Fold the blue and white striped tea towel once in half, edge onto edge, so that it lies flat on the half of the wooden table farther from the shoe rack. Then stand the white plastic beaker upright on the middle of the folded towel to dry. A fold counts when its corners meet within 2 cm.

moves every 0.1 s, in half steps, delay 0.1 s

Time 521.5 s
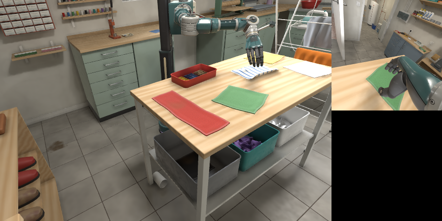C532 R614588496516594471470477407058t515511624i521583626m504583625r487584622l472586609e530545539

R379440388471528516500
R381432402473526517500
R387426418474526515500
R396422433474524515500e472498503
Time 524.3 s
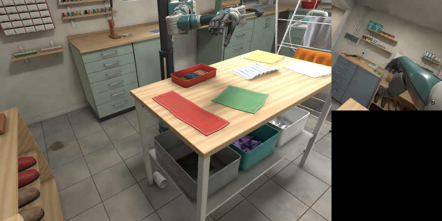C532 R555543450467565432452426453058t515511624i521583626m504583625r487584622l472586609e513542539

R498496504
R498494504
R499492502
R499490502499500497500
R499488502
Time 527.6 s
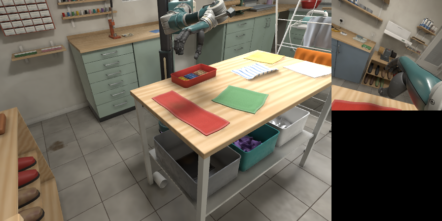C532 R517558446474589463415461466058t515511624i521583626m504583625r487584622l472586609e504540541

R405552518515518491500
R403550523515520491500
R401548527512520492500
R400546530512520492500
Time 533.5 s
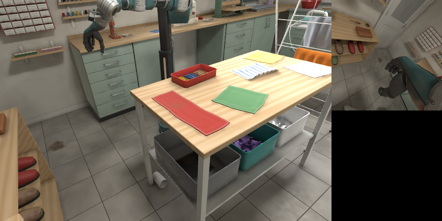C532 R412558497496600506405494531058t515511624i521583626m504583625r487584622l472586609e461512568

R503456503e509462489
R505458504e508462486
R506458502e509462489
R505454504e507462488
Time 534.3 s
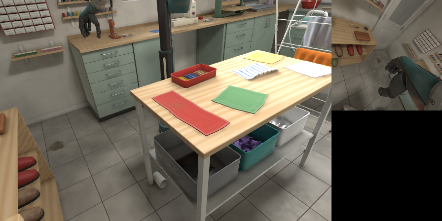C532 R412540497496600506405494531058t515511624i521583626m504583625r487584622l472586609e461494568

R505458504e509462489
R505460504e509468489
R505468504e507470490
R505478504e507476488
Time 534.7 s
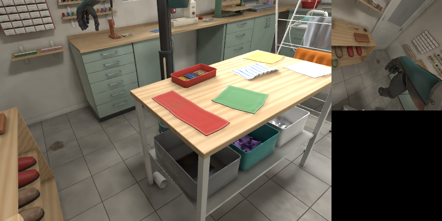C532 R412532497496600506405494531058t515511624i521583626m504583625r487584622l472586609e461486568

hold
hold
hold
hold
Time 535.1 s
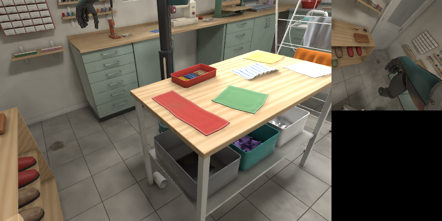C532 R412531497496600507405494531058t515511624i521583626m504583625r487584622l472586609e461485568

R505496504
R506496501t500498500i500502500m500502500r500502500l500502500
R530498476499492502500t500492500i500508500m500508500r500508500l501504500
R560502448498482504500t500487500i500513500m500513500r500513500l501508498
R579504434499478506500t501484500i500516500m500516500r500516500l500510496
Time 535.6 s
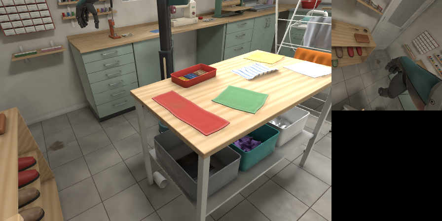C532 R415531494495600506404493528068t514506624i521589626m504589625r487589622l473590609e464485566

R583504434499478506500t501484499i500514498m500515500r500514500l499512494
R582504437498478506500r500510500
R582504442498478504500t500496499i500504499l499509496
R585504445498478504500
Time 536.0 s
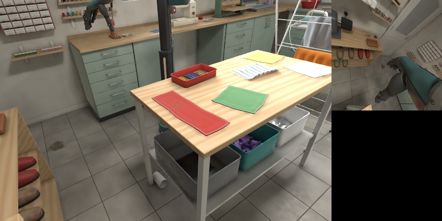C532 R430532481490599504401490514096t515489623i521604624m504605626r487605622l473599605e469485560

R589504447498478506500
R590504448498478506500
R591504450498478504500
R593506456498480504500
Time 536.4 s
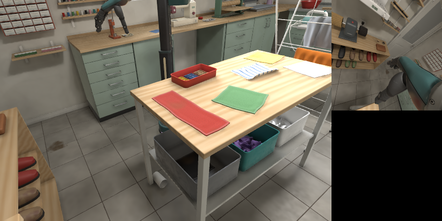C532 R450534467486599501401486496096t515488623i521606624m504606625r487607622l472604602e480487552

R595506458497480503500
R596504459497478503500
R597504464497478503500
R597506468498478506500
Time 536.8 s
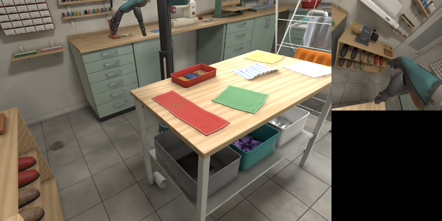C532 R466535458484599498403484483096t515488623i521606624m504606625r487607622l472604602e486488548

R598506471498478506500
R600504471497480503500
R600504476497480501500
R600506480497478503500
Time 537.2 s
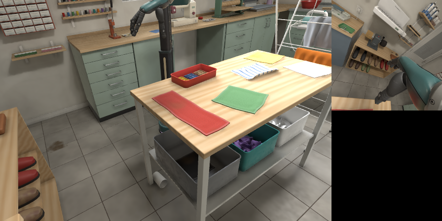C532 R487536451482598493407481468096t515488623i521606624m504606625r487607622l472604602e496489544

R599506482497478503500
R600504485497480503500
R601504487497480503500
R602504492497478501500
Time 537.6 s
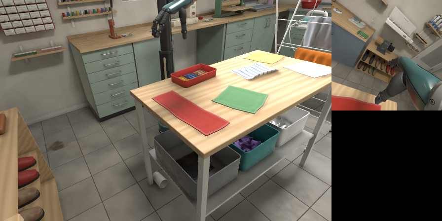C532 R511537445481597488414478454096t515488623i521606624m504606625r487607622l472604602e508492540

R600504496497478501500
R601504498497480501500
R602504501497480503500
R601504505497480503500
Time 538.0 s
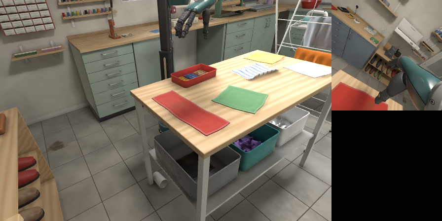C532 R533539444482597484423476441096t515488623i521606624m504606625r487607622l472604602e518494539

R595504507496480500500
R562502507
R522500505498494499500
R498496504500498500500
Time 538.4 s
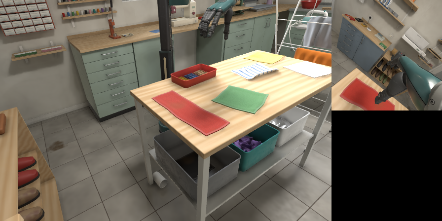C532 R549540444483596480430474434096t515488623i521606624m504606625r487607622l472604602e524496538

hold
R498498506
hold
hold
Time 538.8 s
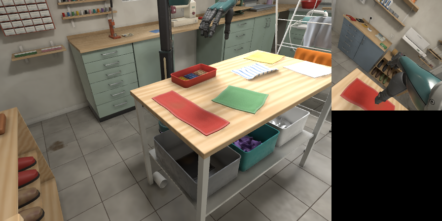C532 R549539444483596480430474433096t515488623i521606624m504606625r487607622l472604602e524496538

R496498505
R496498505e513512501
Re510518502
hold
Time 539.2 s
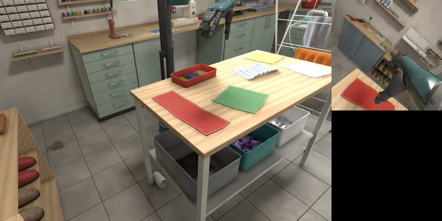C532 R549539444483596480430474433096t515488623i521606624m504606625r487607622l472604602e524497539

R498500506e513518499
Re513520499
hold
Re513522501
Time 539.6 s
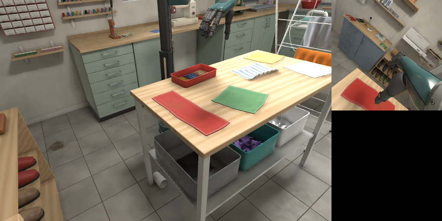C532 R549539444483596480430474433096t515488623i521606624m504606625r487607622l472604602e524499539

hold
R495502507e515528500
Re514528502
Re516530503
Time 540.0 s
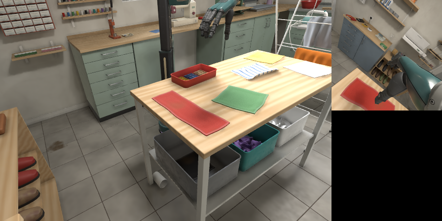C532 R549539444483596479430474433096t515488623i521606624m504606625r487607622l472604602e525504539

Re518528504
R497500507e523528503
Re522530505
R497502507500500500500e524530506
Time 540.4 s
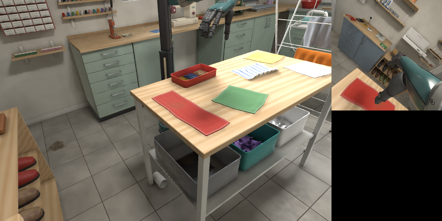C532 R549539444483596479430474433096t515488623i521606624m504606625r487607622l472604602e527509540

Re521520502
hold
hold
R475534513504508500500
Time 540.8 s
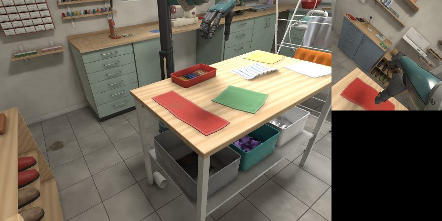C532 R550540444483596480430474433096t515488623i521606624m504606625r487607622l472604602e529512541

R453570523511514500500
R440588528513518499500
R437582529513518501500
R433576534513518501500
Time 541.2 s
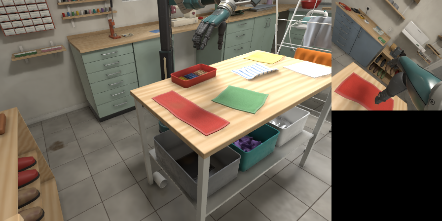C532 R540554447482598488424479439096t515488623i521606624m504606625r487607622l472604602e525517542

R429572537510518502500
R423568536510520502500
R420564537510520502500
R418556538509520504500
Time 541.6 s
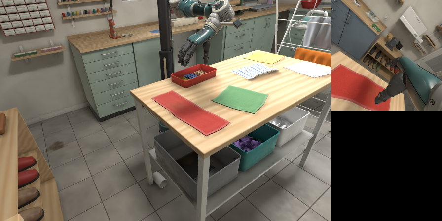C532 R526570453480598499416482448096t515488623i521606624m504606625r487607622l472604602e518521544

R414554541507522503500
R412548542507522503500
R409542543507522505500
R407536544506522507500
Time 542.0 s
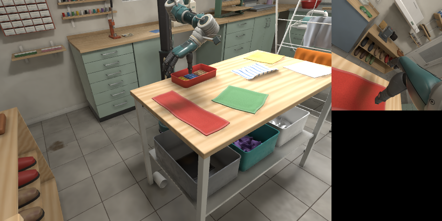C532 R508581460478597508410483461096t515488623i521606624m504606625r487607622l472604602e511525546

R405532548504522506500
R405526548504522506500
R405520548504524506500
R405514548503524508500
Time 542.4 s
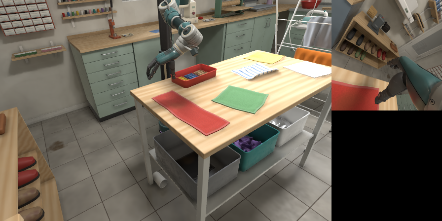C532 R488588469476596515405480475096t515488623i521606624m504606625r487607622l472604602e503527549

R402508549501522507500
R402502549500522509500
R403498552500524509500
R406492551499524508500
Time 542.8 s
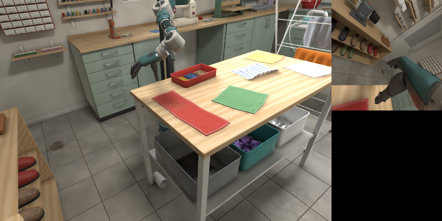C532 R470590477474595520404476489096t515488623i521606624m504606625r487607622l472604602e496527552

R406488551499522508500
R406482551498522510500
R408476551497524512500
R410470552497524512500
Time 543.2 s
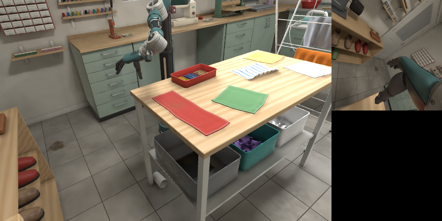C532 R446588487472593523405469508096t515488623i521606624m504606625r487607622l472604602e486525556

R414468552495522511500
R419476556495520511500
R425490563496518514500
R435512570499516517500e479508519
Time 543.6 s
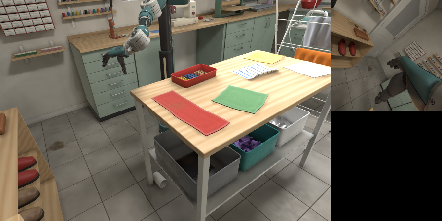C532 R430583496470592525409464522096t515488623i521606624m504606625r487607622l472604602e480524559

R442532577500514520500
R449538582499514522500
R452538586500512520500
R453536588500512520500
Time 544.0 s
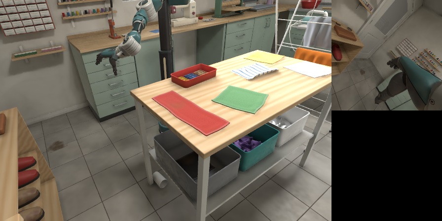C532 R414590513459587528419451533096t515488623i521606624m504606625r487607622l472604602e471528569

R454536591500510520500
R458534591500510520500
R459534594502510520500
R464532593502508520500
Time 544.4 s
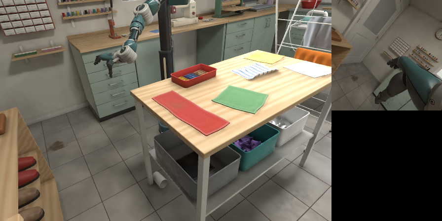C532 R403597531450580532430441539096t515488623i521606624m504606625r487607622l472604602e467534578

R465530596500506520500
R466526599501506518500
R469526602501506518500
R474526600501504518500
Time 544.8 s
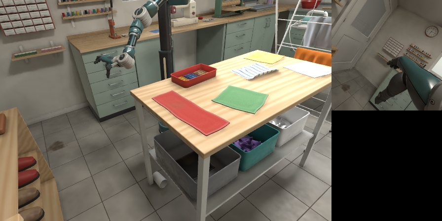C532 R395604551441573535440432542096t515488623i521606624m504606625r487607622l472604602e463539590

R478524602501504518500
R479522602501504518500
R483520604501502518500
R487520605501500518500
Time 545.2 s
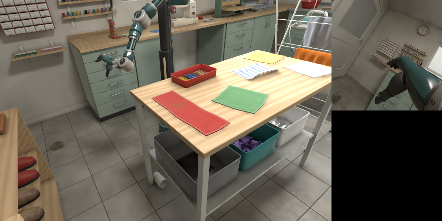C532 R389609572433565537451424543096t515488623i521606624m504606625r487607622l472604602e460543602

R489518606501500518500
R492516608502500516500e498510549
R497514601503500514500
R500506565500500509500
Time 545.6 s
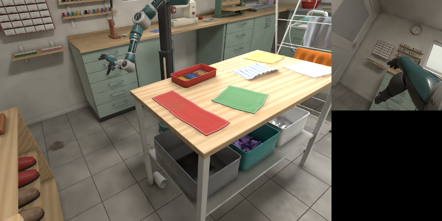C532 R386613594426556537460419542096t515488623i521606624m504606625r487607622l472604602e459545614

hold
hold
hold
hold
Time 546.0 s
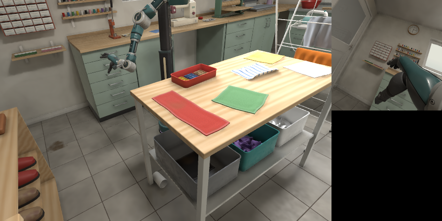C532 R386614600424554537462418542096t515488623i521606624m504606625r487607622l472604602e459545616

hold
R502502505
R502506505
R503506503
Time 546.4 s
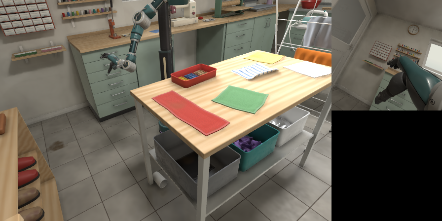C532 R386614600425554537462418542096t515488623i521606624m504606625r487607622l472604602e460546616

R501502503
hold
hold
hold
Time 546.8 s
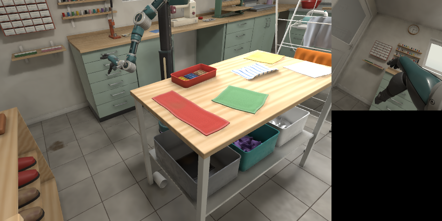C532 R385615600425554537462418542096t515488623i521606624m504606625r487607622l472604602e460546615

R504500502
R504504502e502510494
R504510502e502516496
R501516503e502522496
R501524503e502528496
